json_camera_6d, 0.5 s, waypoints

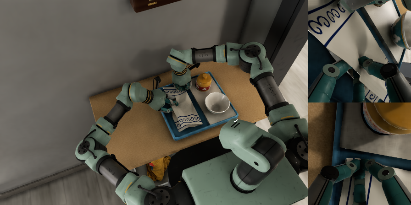R 143 -75 1209, 20 43 88, 2 89 -45, 0, tips 0 -6 148, 5 3 149, -5 3 149. L 94 10 1140, 76 21 61, 61 -54 -58, 0, tips 0 7 148, 6 -6 149, -6 -6 149. Base. Camera 1006, -5 -54 -84
{"right": {"position": [0.143, -0.075, 1.209], "rotation": [0.980, -0.110, -0.167, 0.024, 0.894, -0.447], "gripper": 0.000, "thumb": [0.000, -0.006, 0.148], "index": [0.005, 0.003, 0.149], "middle": [-0.005, 0.003, 0.149]}, "left": {"position": [0.094, 0.010, 1.140], "rotation": [-0.207, -0.816, 0.540, 0.612, -0.539, -0.579], "gripper": 0.000, "thumb": [0.000, 0.007, 0.148], "index": [0.006, -0.006, 0.149], "middle": [-0.006, -0.006, 0.149]}, "base": [0.000, 0.000, 0.000]}

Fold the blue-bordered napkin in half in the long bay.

{"right": {"position": [0.146, -0.072, 1.215], "rotation": [0.980, -0.110, -0.168, 0.023, 0.894, -0.447], "gripper": 0.017, "thumb": [0.000, 0.010, 0.139], "index": [-0.017, -0.009, 0.134], "middle": [0.017, -0.010, 0.134]}, "left": {"position": [0.094, 0.010, 1.139], "rotation": [-0.207, -0.816, 0.540, 0.612, -0.538, -0.579], "gripper": 0.014, "thumb": [0.000, -0.011, 0.138], "index": [-0.015, 0.008, 0.134], "middle": [0.014, 0.008, 0.134]}, "base": [0.000, 0.000, 0.000]}
